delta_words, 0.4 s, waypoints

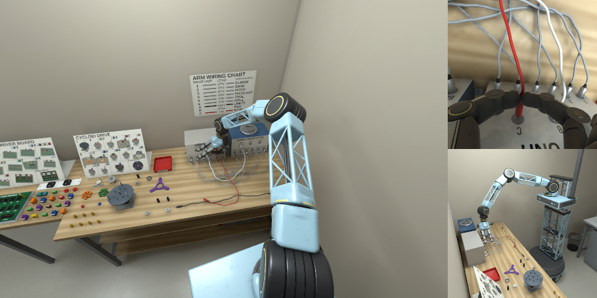R -48 952 898, -17 98 8, -95 -14 -27, 0, tips 0 -15 159, 30 126 155, 0 8 160, -30 126 156. Base. Camera 1074, 0 71 70, 100 0 0

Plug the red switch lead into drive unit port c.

R left 1 away 5 tipaway 0t500502499i500500501m500496497r500502498 B500500500
